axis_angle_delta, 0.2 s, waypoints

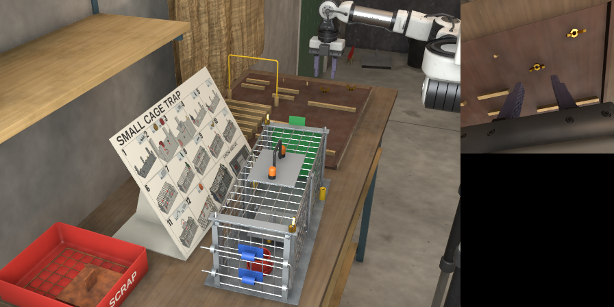R 626 -376 83, 0 1 -100, -100 0 0, 46. Base. Camera 265 1237 732, 35 -78 -51, -92 -40 -2

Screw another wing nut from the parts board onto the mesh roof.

position: -0.1 -0.9 -2.5; rotation: -0.89 -0.31 -0.34 0.4
base: 0.0 0.0 0.0
